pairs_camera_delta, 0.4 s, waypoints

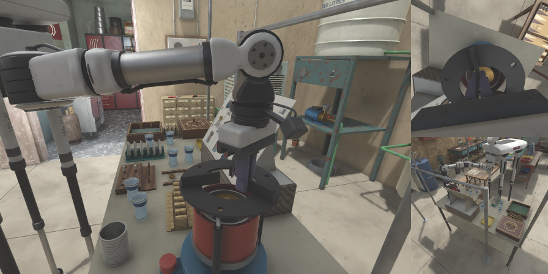R 73 87 388, -1 94 35, -71 24 -66, 6. Base. Camera 471, 2 -94 -35

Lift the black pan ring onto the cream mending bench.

position x=-24 y=-8 z=-11 rotation rx=+0.0 ry=+0.7 rz=+0.4 grip=-5 | base forward=+0 left=+0 turn_left=+0.0
